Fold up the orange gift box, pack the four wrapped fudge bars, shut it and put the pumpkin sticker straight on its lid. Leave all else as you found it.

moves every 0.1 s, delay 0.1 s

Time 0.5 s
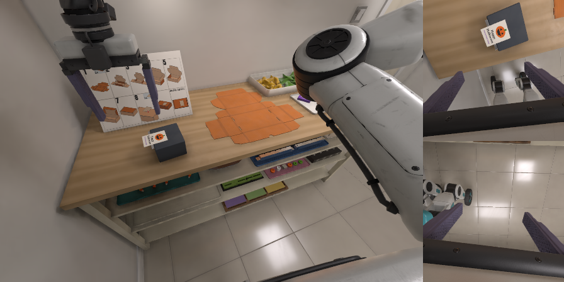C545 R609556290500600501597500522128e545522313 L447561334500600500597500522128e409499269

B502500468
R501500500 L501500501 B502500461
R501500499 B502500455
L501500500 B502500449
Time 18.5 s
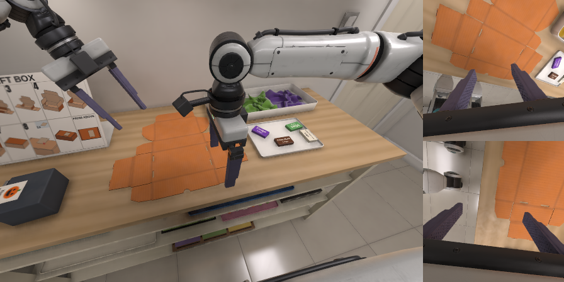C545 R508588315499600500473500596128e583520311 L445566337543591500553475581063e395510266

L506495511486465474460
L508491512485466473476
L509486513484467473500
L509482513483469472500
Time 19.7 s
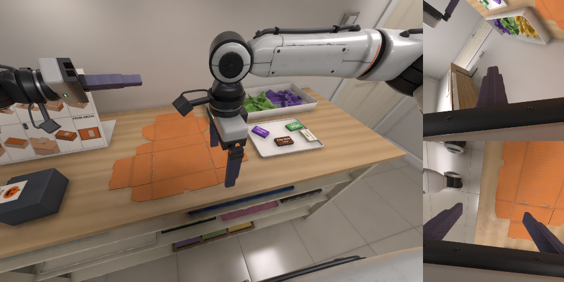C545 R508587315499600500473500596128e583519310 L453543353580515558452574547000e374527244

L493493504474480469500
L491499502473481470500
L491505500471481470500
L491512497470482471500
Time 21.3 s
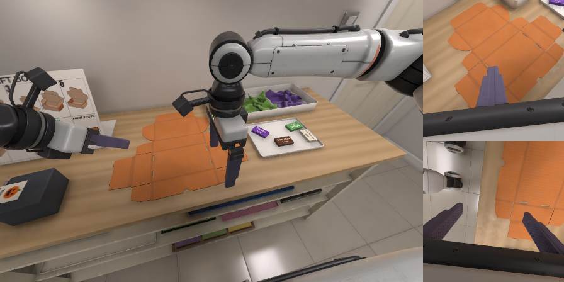C545 R508588315499600500473500596128e583519310 L440580322528580552594486470000e370523232

L507500452463477486500
L512492463466479487500e505490510
L520494510479488492500e517486537
R498503499500500500460 L528502558492496497500e532489564
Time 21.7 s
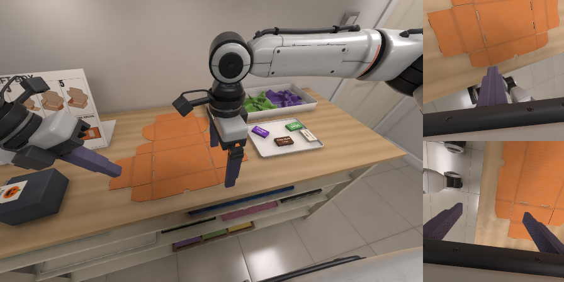C545 R508588315499600500473500596128e583519311 L443581301536592515591462519000e371520234

R488519496500500500460 L531510571e539496566
R477534490500500500460 L529514566e539502555
R471539487 L525517557e537508545
R470539487500500500460 L524521550e535512537
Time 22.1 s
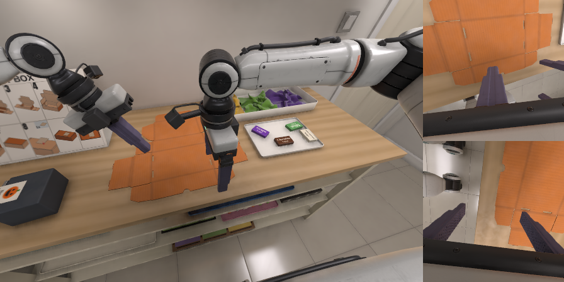C545 R502595313500600500473500596106e577522312 L456584327538592508589462525000e387518261

R472541487500501501460 L523526538503500500500e530513529
R474538488501501501460 L522531526
R484523492501500501460 L519544518
R494507497500500501460 L515554514
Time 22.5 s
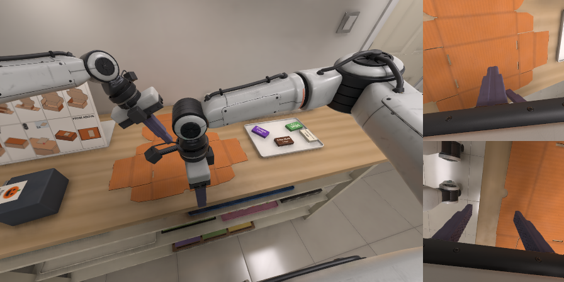C545 R490613307500600500474500597086e563531315 L466596343538592508589461525000e401524275

R500500500500500501460 L509549509
R500499500500500500460 L504538504e506519505
R500499500500500500460 L500527502e503511503
R500500500500500500477 L500519501
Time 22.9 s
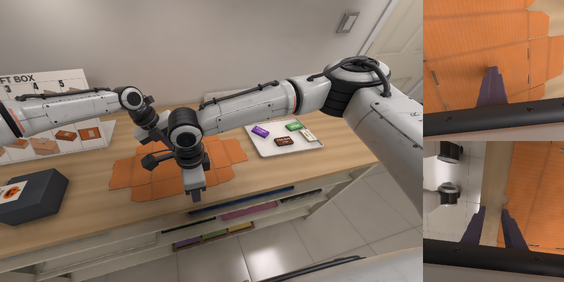C545 R488615306500600500474500597024e561532315 L471617347538592509589461525000e406536279

L499516501
R500501502 L499518501
hold
hold
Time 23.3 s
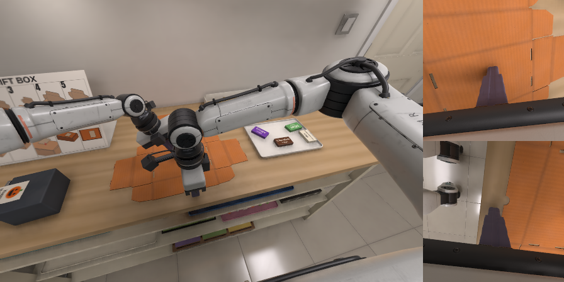C545 R488616307500600500474500597000e561533316 L471619348539592511588460524000e406537280

hold
hold
R500501504
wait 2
R501508502 L501518500
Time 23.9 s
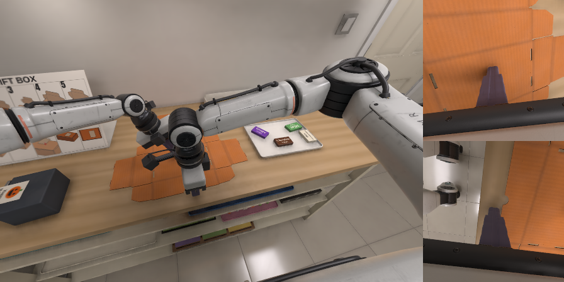C545 R488616307500600500474500597000e561533316 L471619348539592511588460524000e406537280

R502515502 L504518499
R502514503 L504519498
R500510504 L504520497
R499505505 L504520496
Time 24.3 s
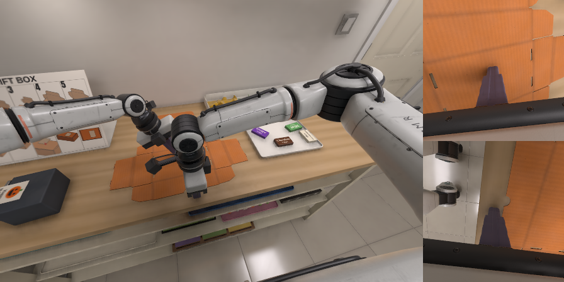C545 R489620308500600500474500597000e562535316 L471619348538592511589460524000e407537280

R499505507 L505521495
R498504511501500501500 L505521494
R497503515502500501500
R498501511 L505521493497501500500
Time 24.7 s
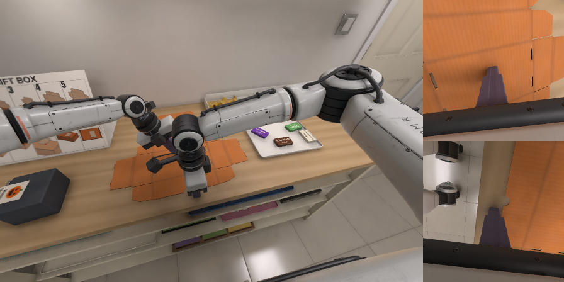C545 R489620309499600500474500597000e562536317 L471619348538592513589460523000e406537280

R498497508
R498494508
R498490508
R497487510
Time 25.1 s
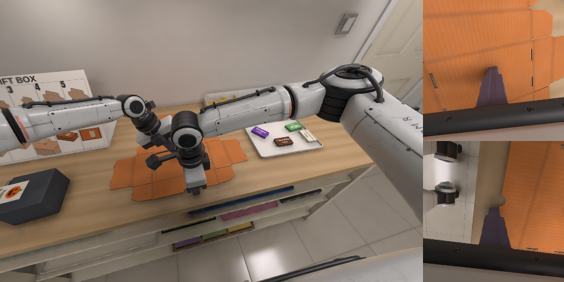C545 R488619310500600500474500596000e562535316 L471619348538592513589460524000e406537280

R497484512
R497482517502500502500
R496482521502500503500 L506521493
R496484526502501504500
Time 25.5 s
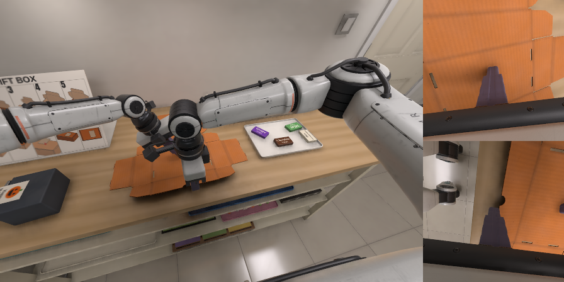C545 R488613312499600499473501596000e562532316 L471619348538592513589460524000e406537280

R497488530502501505500
R498494534501501506500 L505521494
R499501535501501507500e513502499 L505520495
R500508532500501507500
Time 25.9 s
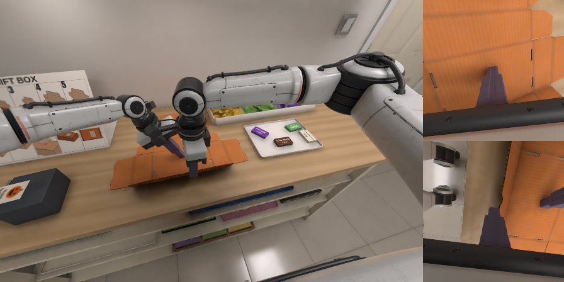C545 R486606321492600499473499596000e566531316 L471619348538592513589460523000e406537280

R500509529499500507500
R500513527499500506500
R501518525500501504500
R501521520499501502500
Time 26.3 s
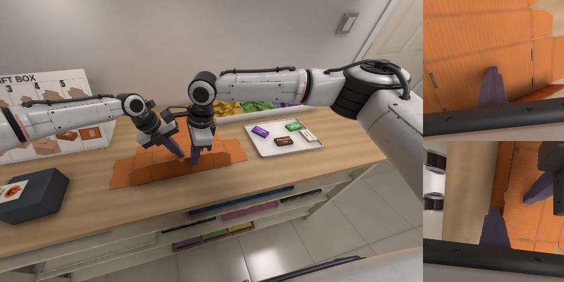C545 R485608331482598497474499596000e570534316 L471618348538592512589460524000e406536280

R502523516498500501500
R502525513
R503529512
R503528511500501499500 L506520494
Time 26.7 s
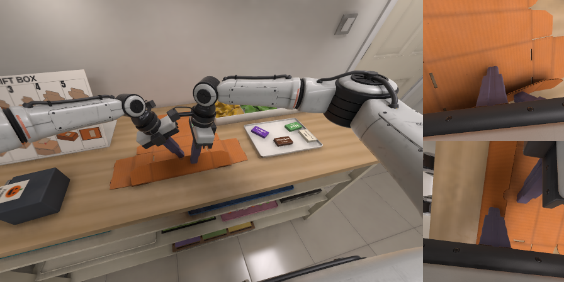C545 R484612337479598494473500596000e569539317 L471618348538592513589460524000e406537281

hold
L505521495
R504525509 L505521496
hold
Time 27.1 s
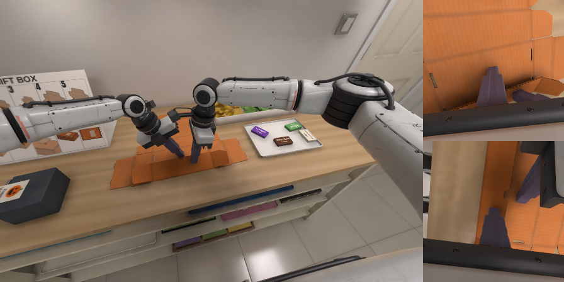C544 R484613337479597494473500596000e569540317 L471618349538592513589460523000e406537281

L504522497
hold
hold
R508496490503501498500e509487500
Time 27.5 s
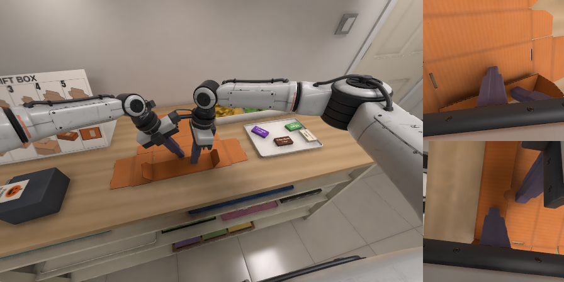C545 R484615338478597494474500596000e569540317 L471618348538592512589460524000e406537281

R513475475506501496500
R516466468504501496500
R517469472501504496500
R519480484498521497500
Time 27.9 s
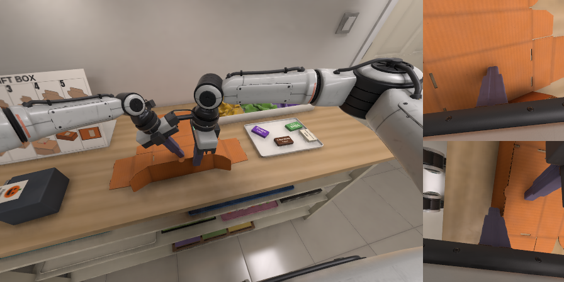C545 R489605328482598501475494597000e574532315 L471618348538592511589460524000e406537280

R520489497496540499500
R523497500495549501500e520492494
R524504497495550503500e522496493
R524515493496550504500e526502492
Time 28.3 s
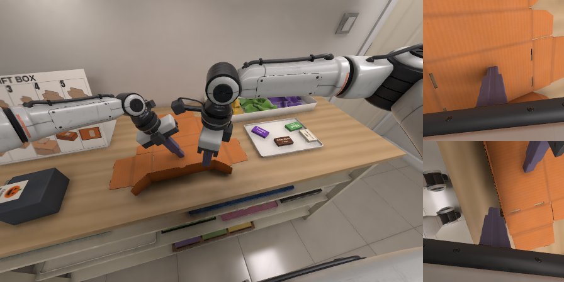C545 R498599323485599506526498597000e582527313 L471618348538592511589460524000e406537280

R523525492496550505500e524508492
R515530498497550505500e511513497
R507530504497547504500e501514501
R502520505498529502500 Le504508502
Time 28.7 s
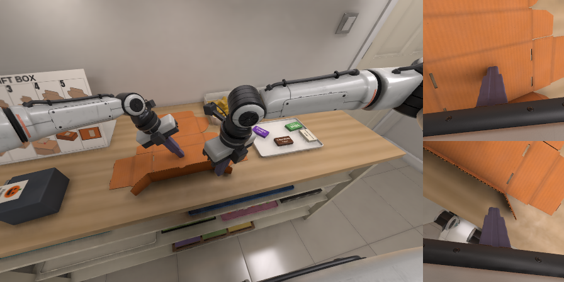C545 R508608320485598513586506551000e591530310 L471618348538592511589460524000e406537280

hold
hold
hold
hold
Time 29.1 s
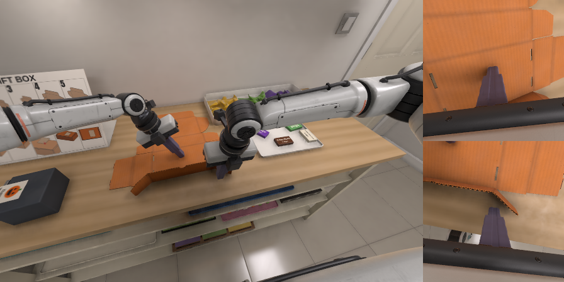C545 R508613321487598515596508528000e590532311 L471618348538592511589460524000e406536280

hold
R512501512
R522500524
R520499532499500501500
R510499537498500503500
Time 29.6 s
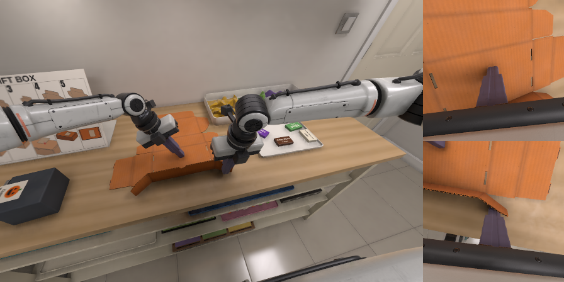C545 R514612327487598515596509528000e595532309 L471618348538592511589460524000e406536280

R497500537496499506500
R486501534494499510500
R477501526491499511500
R471502516489499510500
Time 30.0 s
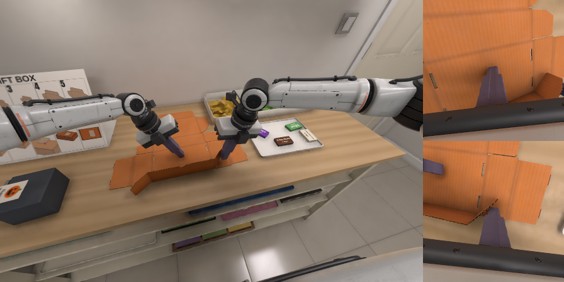C545 R511611342475597507594522528000e596535308 L471618348538592511589460524000e406536280

R468505506489499507500e476509510
R469508497491500504500e476505509
R474509491495500502500
R480510487
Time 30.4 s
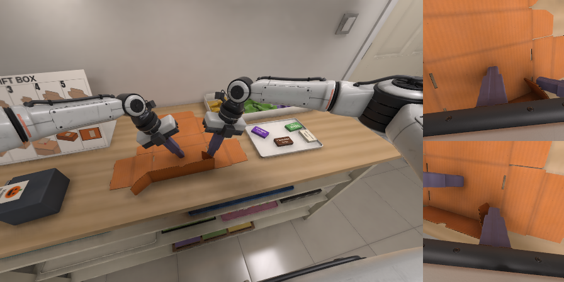C545 R498613342467594492591534525000e586539312 L471618348538592511589460524000e407536280

R486509485
R492508485
R496506491
R498503500
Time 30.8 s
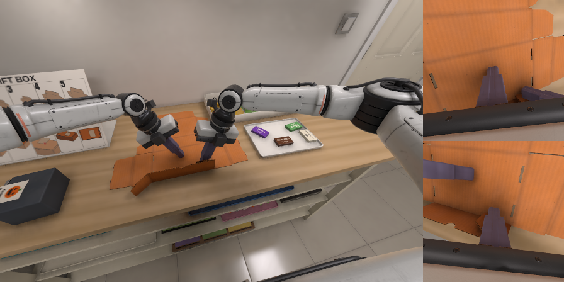C545 R492616335467594492591534525000e583540313 L471618348538592511589460524000e407536280

R497503510
R495503518
R495503528
R499500535500500499540
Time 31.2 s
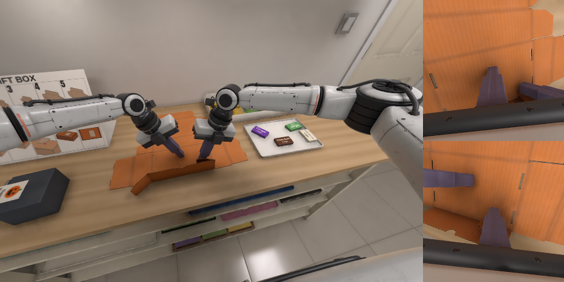C545 R491616340467594492591534525000e580541314 L471618348538592511589460524000e407536280

R515494536502500495540
R531489534503500491540e497485501
R542492526504501490540e510483499
R547497518505501491532e521486495
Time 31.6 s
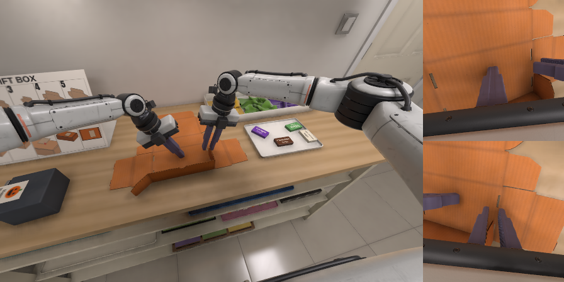C545 R500613354475597495593525526031e576539315 L471619348538592511589460524000e407536280

R549501512503500492500
R547503509501500493500
R545506505500500493500
R541507503499500493500
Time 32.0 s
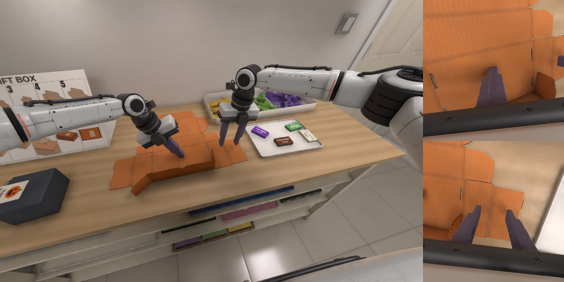C545 R521613358486599499596513526053e585535313 L471619348538592511589460524000e407536280

R525506503
R508504503499500498500
hold
hold
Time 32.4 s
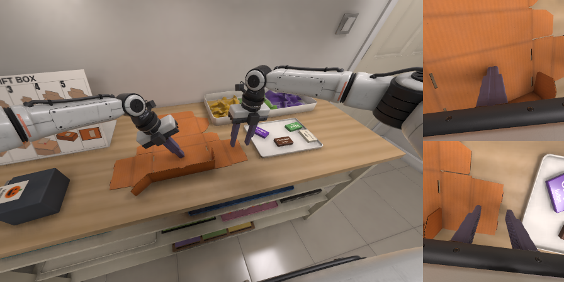C545 R530614359492600498596508526053e590536311 L471619348538592511589460524000e407536280

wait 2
R500503501
hold
R500503502
hold
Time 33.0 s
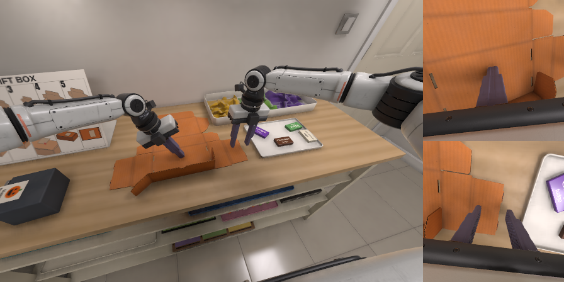C545 R530614359492600498596508526053e590536311 L471619348538592511589460524000e407536280

hold
R496511501
R493519500
R493517500
R495511500
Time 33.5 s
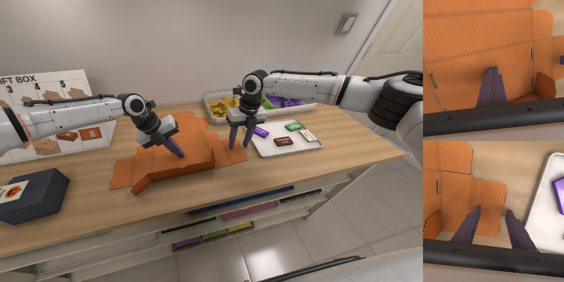C545 R528618358492600498596508526053e588537312 L471619348538592511589460524000e407536280

R493508500e497499501
R490508499
R489506499
R490504499
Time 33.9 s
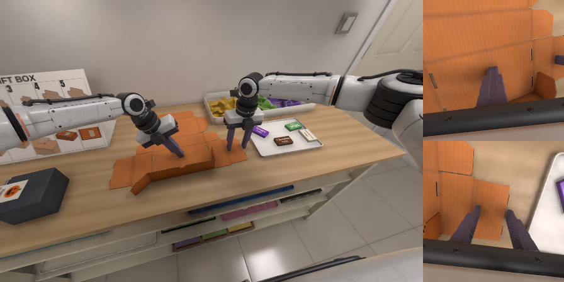C545 R527618358494600499596506526056e586536313 L471618348538592511589461524000e406536281

R493500500
R493495499
R491490499
R489487498
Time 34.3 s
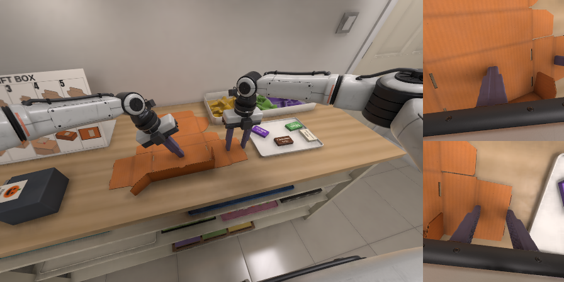C545 R526617358494600499596506526055e586536312 L471618347538592511589461524000e406536280

R486488498500499501500
R487492499500499500507
R498502502499500503500
R509512504498500506500
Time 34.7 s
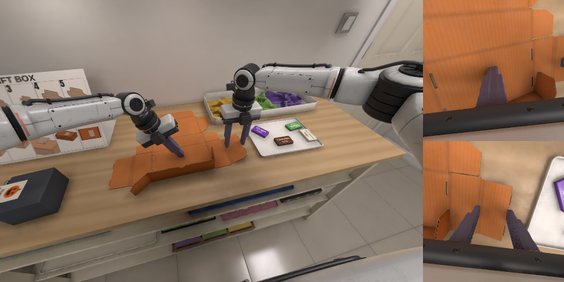C545 R524612357497600500597503526056e584533313 L471618348538592511589461524000e406536280

R509519504
R503520503
R494514500
R491504499e495497502
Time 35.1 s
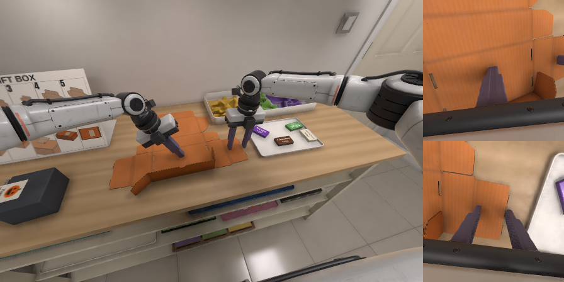C545 R527618358492600498596508526053e588537312 L471618348538592511589460524000e406536280

R491499498
R492493499
R490485499499499503500
R486482498
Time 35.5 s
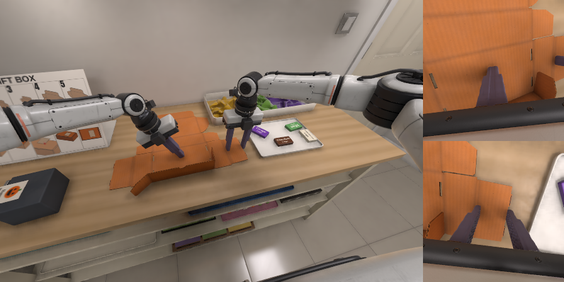C545 R526617358493600499596507526055e586536312 L471618347538592511589461524000e406536280

R482484497500500502500
R480487497500500500506
R479494497500499497500
R479501497501499495490
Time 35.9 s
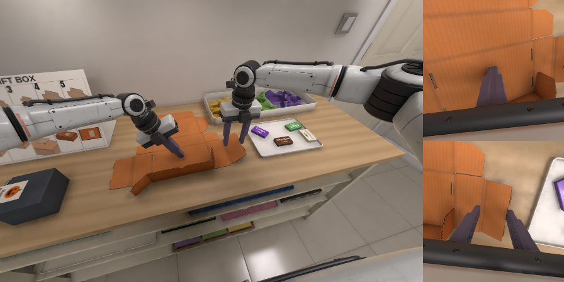C545 R522609357496600500597504525056e584532313 L471618348538592511589461524000e406536280

R486505498501500496460
R495503500500500499460 L504521497
R499502501499500501469
hold
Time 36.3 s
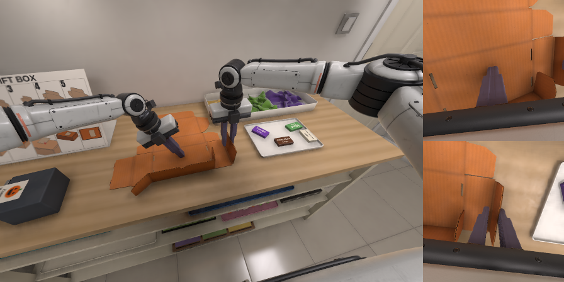C545 R517609355502600501596498526013e578531315 L471618348538592511589460524000e407536280

hold
hold
hold
R497495501501500495500
R495487500502500491500
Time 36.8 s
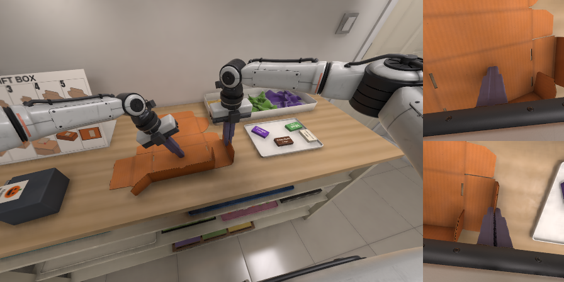C545 R517609355501600501597499526002e578531314 L471618348538592511589460524000e407536280

R492482500502500493500
R491480499500500497500e487485500
R488479499500500499500
R486480498
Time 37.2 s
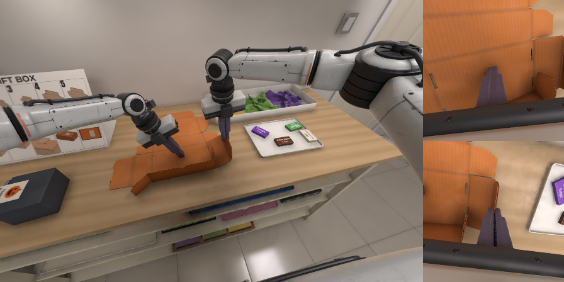C545 R514601354511599504596489526002e570526315 L471618348538592511589461524000e407536280

R484482497
R484484496
R483487496
R486489498500500499540
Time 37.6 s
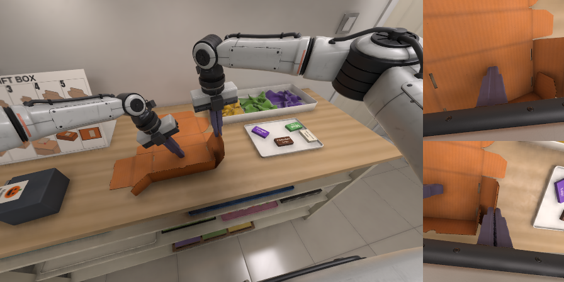C545 R506594352511599503596489526002e565523315 L471618347538592511589460524000e407536280

R497493501499500501540
R509496506499500504540
R517504510498500507538
R520511515497499509500
